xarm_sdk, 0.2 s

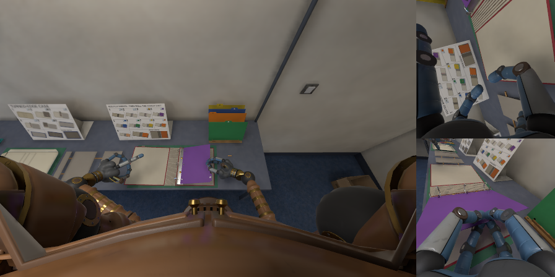R 435 -5 78, 46 82 -33, 61 -57 -55, 3, tips 0 -14 177, 11 -2 176, 2 9 178, -7 -1 178. L 406 507 166, 65 -30 -70, -74 -44 -51, 24, tips 0 22 162, 143 0 160, 0 -22 163, -146 0 158. Base. Head 0 60. Camera 98 1 1011, 50 0 -87, 0 -100 0
right.set_servo_cartesian([434.9, -5.4, 78.2, -121.2, -50.2, -4.5])
right.set_gripper_position(14)
right.move_thumb(0.0, -13.8, 176.8)
right.move_index(10.8, -2.3, 176.5)
right.move_middle(1.5, 8.9, 178.1)
right.move_ring(-7.2, -1.1, 178.2)
left.set_servo_cartesian([406.1, 507.4, 166.3, -144.0, -30.2, -79.7])
left.set_gripper_position(103)
left.move_thumb(0.0, 21.7, 162.5)
left.move_index(143.3, 0.1, 160.0)
left.move_middle(-0.1, -21.6, 163.0)
left.move_ring(-145.9, 0.2, 157.5)
base.move(0.0, 0.0, 0.0)
head.move(-0.1, 60.2)

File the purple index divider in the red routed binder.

right.set_servo_cartesian([434.8, -6.7, 69.0, -118.9, -50.0, -6.2])
right.set_gripper_position(0)
right.move_thumb(-4.0, 6.2, 163.8)
right.move_index(-15.3, 15.6, 157.4)
right.move_middle(-0.5, -29.3, 145.8)
right.move_ring(37.8, -8.1, 134.2)
left.set_servo_cartesian([406.1, 507.5, 166.3, -144.0, -30.3, -79.7])
left.set_gripper_position(104)
left.move_index(146.6, 0.1, 156.8)
left.move_middle(-0.1, -21.1, 162.3)
left.move_ring(-145.8, 0.2, 157.6)
base.move(0.0, -0.1, 0.0)
